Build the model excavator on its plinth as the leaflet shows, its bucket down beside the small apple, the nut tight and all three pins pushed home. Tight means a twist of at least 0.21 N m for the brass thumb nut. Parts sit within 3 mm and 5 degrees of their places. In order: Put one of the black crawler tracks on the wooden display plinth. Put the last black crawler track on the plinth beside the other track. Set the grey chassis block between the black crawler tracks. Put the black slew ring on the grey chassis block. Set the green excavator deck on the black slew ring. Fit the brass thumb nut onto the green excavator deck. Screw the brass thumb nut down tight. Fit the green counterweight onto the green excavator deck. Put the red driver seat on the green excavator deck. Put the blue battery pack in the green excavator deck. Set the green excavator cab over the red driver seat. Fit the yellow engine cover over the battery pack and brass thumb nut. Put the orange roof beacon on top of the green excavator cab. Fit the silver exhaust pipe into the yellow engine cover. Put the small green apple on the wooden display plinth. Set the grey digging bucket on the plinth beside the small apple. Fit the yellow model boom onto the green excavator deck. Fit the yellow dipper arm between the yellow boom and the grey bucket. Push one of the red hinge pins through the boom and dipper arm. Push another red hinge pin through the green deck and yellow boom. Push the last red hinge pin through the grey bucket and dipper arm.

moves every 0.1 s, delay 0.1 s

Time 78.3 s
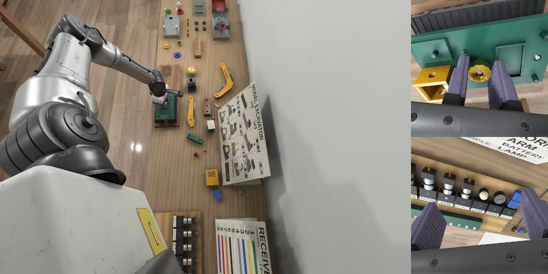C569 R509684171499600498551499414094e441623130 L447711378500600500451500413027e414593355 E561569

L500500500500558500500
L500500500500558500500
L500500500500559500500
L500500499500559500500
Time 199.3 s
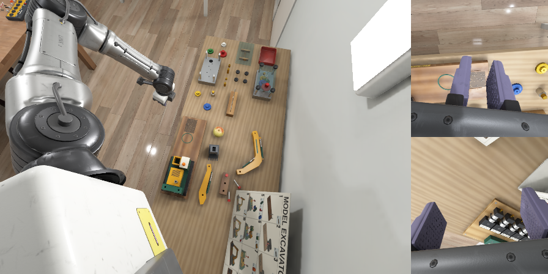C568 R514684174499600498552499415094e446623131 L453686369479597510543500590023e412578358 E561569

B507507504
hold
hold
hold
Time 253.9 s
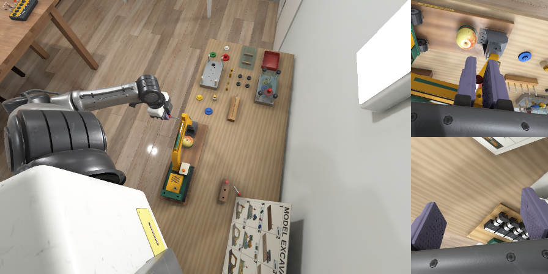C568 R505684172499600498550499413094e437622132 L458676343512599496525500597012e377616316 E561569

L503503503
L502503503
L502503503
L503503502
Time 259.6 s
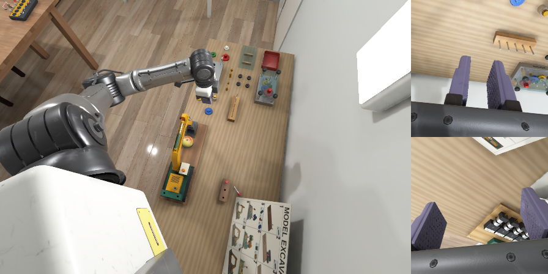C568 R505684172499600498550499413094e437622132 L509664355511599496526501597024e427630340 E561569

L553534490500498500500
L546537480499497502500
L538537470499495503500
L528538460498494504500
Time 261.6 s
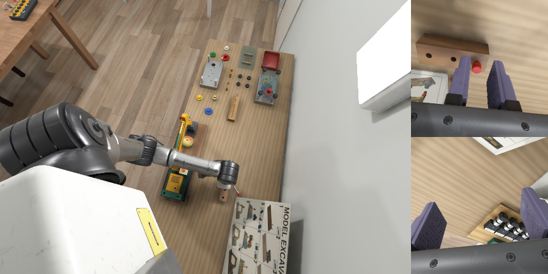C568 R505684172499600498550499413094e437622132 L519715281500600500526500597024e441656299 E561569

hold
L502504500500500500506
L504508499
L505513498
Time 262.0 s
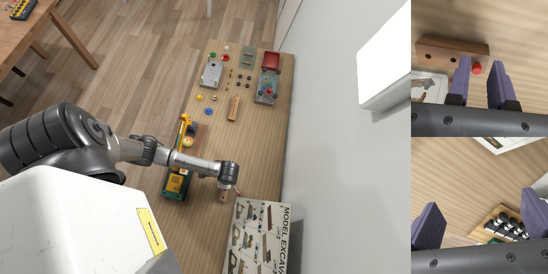C568 R505684172499600498550499413094e437622132 L520717281500600500526500597027e442656299 E561569

L505515499
L504513499
L503508499500501499500
L501504500
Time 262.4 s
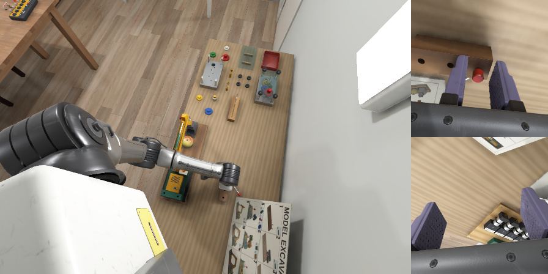C568 R505684172499600498550499413094e437622132 L522722280500600500526500597030e445656297 E561569

L499502501500500500500
hold
hold
L500499499500500500476
hold
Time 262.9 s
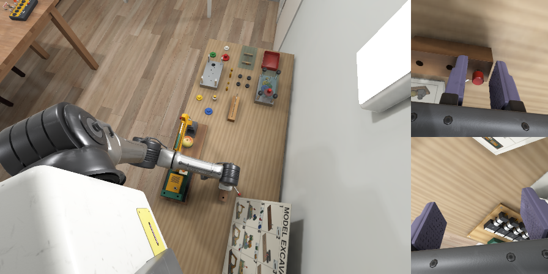C568 R505684172499600498550499413094e437622132 L522723280500600500526500597030e445656297 E561569

L500500500
hold
hold
hold
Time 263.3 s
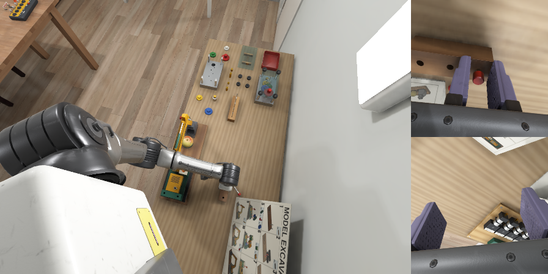C568 R505684172499600498550499413094e437622132 L522723280500600500526500597015e445656297 E561569

hold
hold
hold
L500496500
L500491500
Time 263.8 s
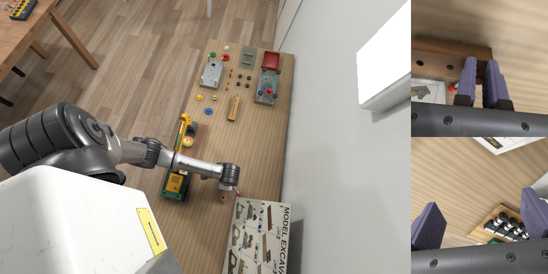C568 R505684172499600498550499413094e437622132 L522723280500600500526500597012e444656297 E561569

L500484500
L500478500
L497472498503501500500
L492469496507502501500
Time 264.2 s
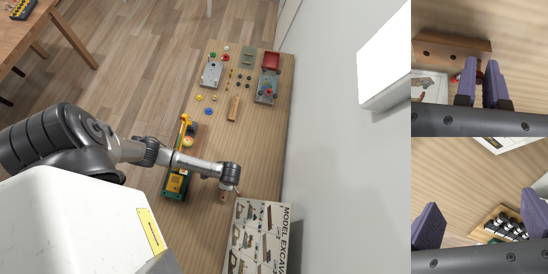C568 R505684172499600498550499413094e437622132 L522714280500600501526499596012e443656299 E561569

L484470494514505502500
L476472492521508503500
L467475491528512504500
L463478492533515504500
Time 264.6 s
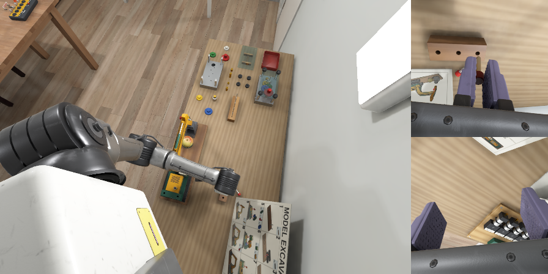C568 R505684172499600498550499413094e437622132 L514701277499597525536477591012e439655300 E561569

L466482494531516504500
L471485496527515503500e486502492
L473485499526515503500e470504476
L468482498529518504500e460501475
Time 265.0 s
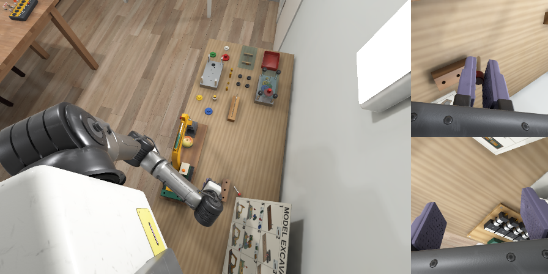C568 R506684172499600498550499413094e437622132 L500694275506577563555445562012e431656296 E561569

L465479500533522504500e459495486
L466478503533525504500e456489496
L467479505532527505500e450484500
L468479506531528505500e446478505
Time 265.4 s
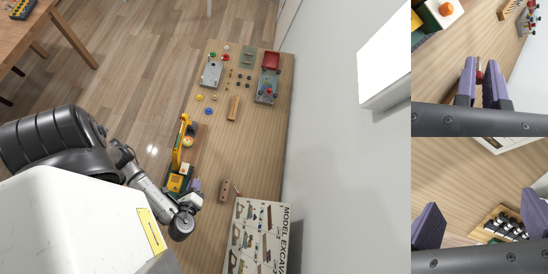C569 R505684172499600498550499413094e437622132 L484683277532538587573431503012e412651293 E561569

L469478507530529505500e445471511
L471478510529531505500e450465523
L471480511527532505500e464462541
L472482514526533504500
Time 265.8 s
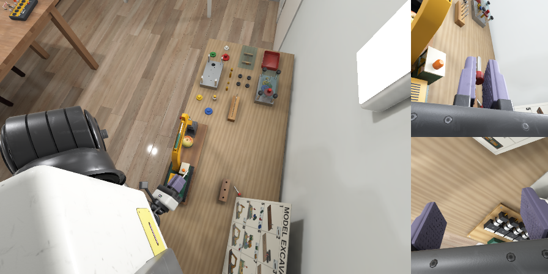C569 R505684172499600498550499413094e437622132 L472675280563510577568444452012e392637304 E561569

L473484516524534504500
L473488518522535505500
L473493520521535505500
L475501522519534504500
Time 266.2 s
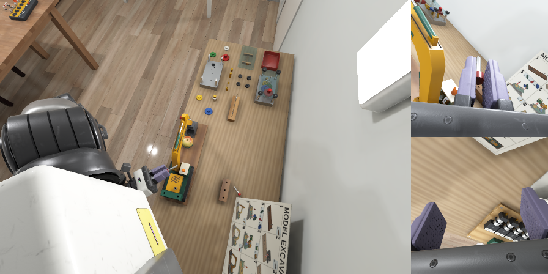C568 R505684172499600498550499413094e437622132 L460669287593494536533473410012e389617329 E561569

L477510521515531504500
L481523518512526504500
L484536515509521503500
L490546512506515502500e513518499
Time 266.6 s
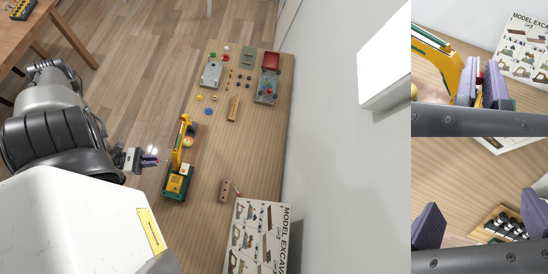C568 R505684172499600498550499413094e437622132 L451676296600496492491495401012e393608340 E561569

L494551509504510502500e515529491
L498550507502507502500
L499544505501504502500
L502534502501502501500
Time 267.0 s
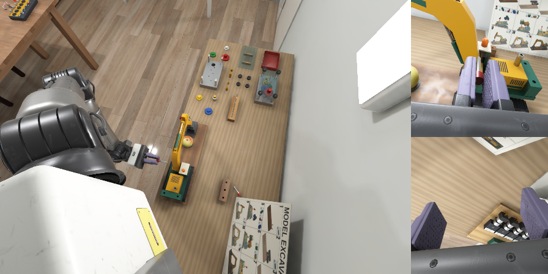C568 R505684172499600498550499413094e437622132 L448697300597499476476499403013e398621334 E561569

L505524500501501501500
L506514500
L505507500
L503502499500500500500
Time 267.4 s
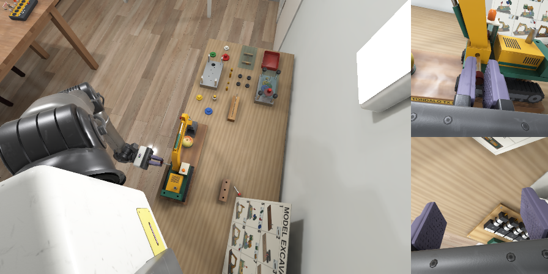C568 R505684172499600498550499413094e437622132 L450706300597500475475500403013e401627330 E561569

hold
L500500500
hold
hold
L502500500
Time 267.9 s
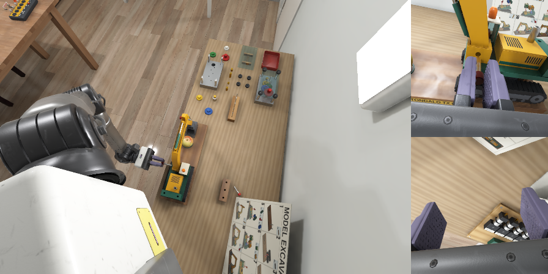C568 R505684172499600498550499413094e437622132 L450707300597500475475500403013e401627330 E561569

L504501499
L505501499
L505500499
L504500499
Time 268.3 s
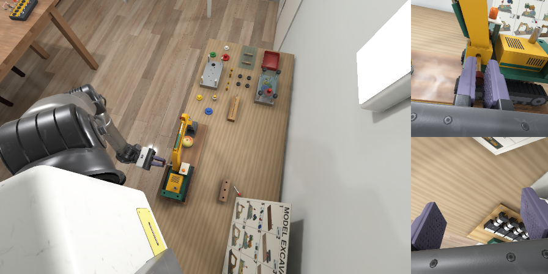C568 R505684172499600498550499413094e437622132 L452707299597500475475500403013e402627330 E561569

L504500499
L505500498
L505499498
L505500499
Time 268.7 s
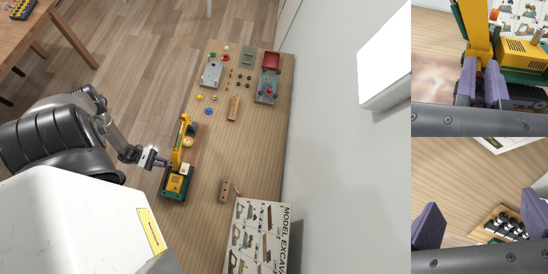C568 R505684172499600498550499413094e437622132 L454707299597500475475500403013e402628330 E561569

L505500499
L505500499
L505500498
L505500498
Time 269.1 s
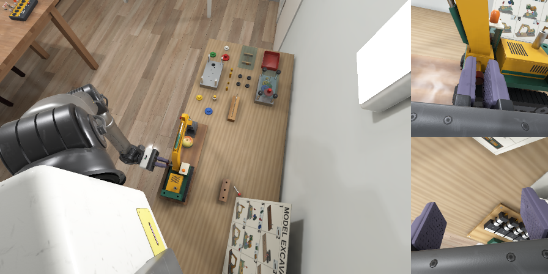C568 R505684172499600498550499413094e437622132 L456707298597500475475500403013e403628330 E561569

L505500499
L505500499
L505500499
L505500498
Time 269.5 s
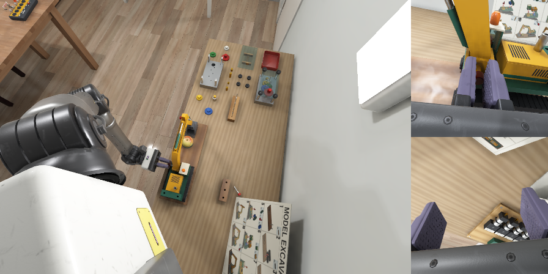C568 R505684172499600498550499413094e437622132 L459707298597500475475500403013e404628330 E561569

L505500498
L505500499
L505500499
L505500499
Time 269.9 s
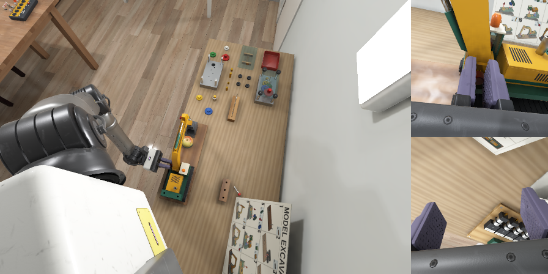C568 R505684172499600498550499413094e437622132 L461707297597500475475500403013e404629330 E561569

L505500499
hold
hold
L501500500
